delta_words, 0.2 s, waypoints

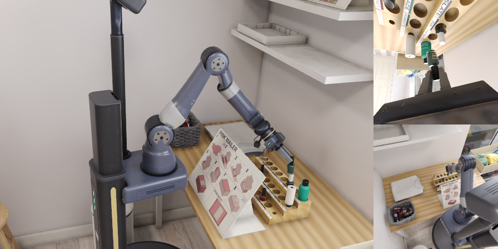R 476 807 1369, 67 58 -47, 47 16 87, 18. Base. Camera 1034, 2 44 90, 100 -4 0

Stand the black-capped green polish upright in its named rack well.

R left 24 down 62 near 45 tipaway 10 cw 13 tipright 1 close 7 B500500500
